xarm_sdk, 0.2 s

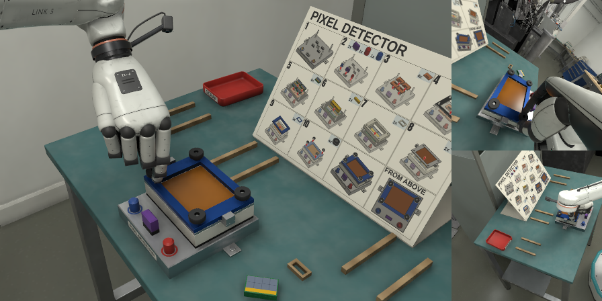R 489 12 95, -1 1 -100, -40 -92 0, 9, tips 22 45 177, 22 88 178, 10 64 90, -14 61 79, -31 59 73. Base. Camera 68 -517 611, 61 52 -59, 64 -77 -2
arm.set_servo_cartesian([488.9, 12.2, 94.6, -179.9, 0.7, -23.3])
arm.set_gripper_position(56)
arm.move_thumb(22.2, 45.4, 176.6)
arm.move_index(21.8, 87.7, 178.1)
arm.move_middle(9.6, 63.6, 89.7)
arm.move_ring(-14.0, 60.7, 79.5)
arm.move_little(-31.3, 59.1, 72.5)
base.move(0.0, 0.0, 0.0)

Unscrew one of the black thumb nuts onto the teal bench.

arm.set_servo_cartesian([488.5, 12.8, 95.8, -179.8, 0.0, -11.3])
arm.set_gripper_position(0)
arm.move_thumb(22.0, 54.5, 174.1)
arm.move_index(22.8, 79.4, 175.4)
arm.move_middle(9.5, 63.7, 89.8)
arm.move_ring(-14.0, 60.9, 79.2)
arm.move_little(-30.5, 58.4, 73.3)
base.move(-0.2, 0.0, 0.0)
